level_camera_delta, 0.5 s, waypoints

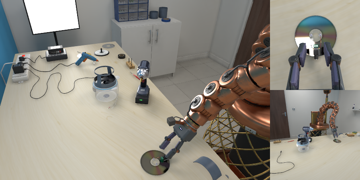R 128 621 510, -58 78 -23, -37 0 93, 37. Camera 674, 0 55 83, 100 -1 0

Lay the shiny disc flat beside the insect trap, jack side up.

R502531503501500499500
